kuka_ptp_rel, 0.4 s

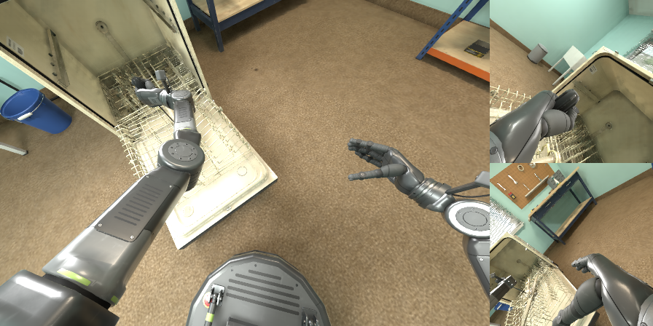R joints 23 44 -3 113 92 -36 37, 561 -191 375, 11 97 -24, 98 -14 -15, 96, tips 15 -12 123, 21 106 124, 4 106 125, -13 107 122, -28 104 102. L joints 90 -3 66 34 24 46 16, 794 553 393, 80 60 -5, 60 -80 0, 0, tips 36 -76 94, 20 -40 67, 5 -38 66, -10 -38 62, -27 -32 57. Torso joints 6. Camera 329 18 800, 38 17 -91, 18 -98 -11

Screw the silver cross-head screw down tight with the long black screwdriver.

R: PTP_REL {A1 0.09, A2 -0.02, A3 -0.08, A4 -0.06, A5 -0.04, A6 -0.01, A7 0.03}
L: PTP_REL {A1 -11.11, A2 -3.10, A3 -10.65, A4 21.43, A5 17.79, A6 -36.40, A7 -9.58}
L: SET_index({index_x 0.6, index_y 0.8, index_z -1.8})
L: SET_middle({middle_x -0.3, middle_y 0.2, middle_z -0.7})
L: SET_ring({ring_x -0.8, ring_y -0.1, ring_z -4.5})
